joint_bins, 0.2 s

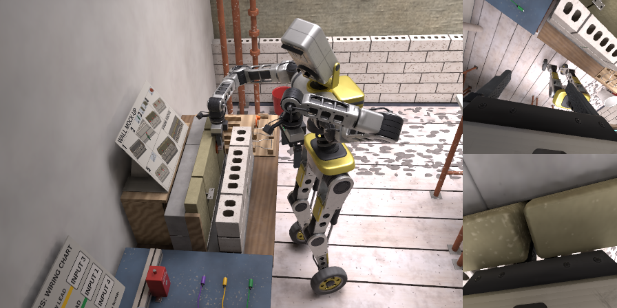R joints 73 38 -76 101 -103 96 -100, 448 -154 259, 1 -1 -100, -33 -94 0, 13. L joints 13 127 18 111 137 -102 29, 278 337 559, 0 0 -100, 0 -100 0, 110. Torso joints 483. Base. Camera 630 1298 1470, -12 -74 -66, -97 22 -8

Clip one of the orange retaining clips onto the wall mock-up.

127 128 127 127 127 126 127 0 127 128 128 128 128 128 128 255 128 128 128 128
